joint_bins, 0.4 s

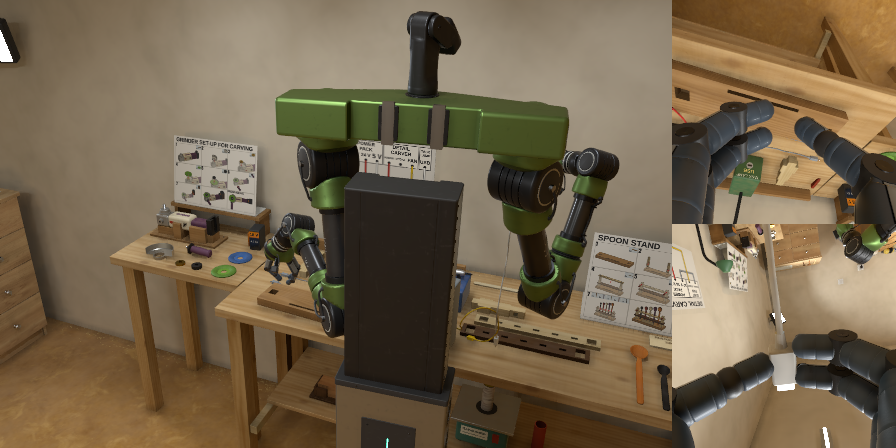R joints 32 19 141 69 -97 -116, 448 -187 1473, 15 96 -25, -98 17 7, 12, tips 0 -15 127, 12 14 130, -12 14 130. L joints 40 -20 132 -24 -76 -120, 326 449 1088, 31 3 -95, -9 100 0, 15, tips 0 17 145, 12 -16 146, -12 -16 146. Torso joints 829. Base. Camera -1201 -209 2030, 87 28 -42, 30 -95 0

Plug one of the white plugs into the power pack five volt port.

142 141 126 136 130 138 0 128 128 128 128 128 128 128 128 128 128 128 128 128 128 128 32 128 128 128 128 128 128 128 128 128 128 128 128 128
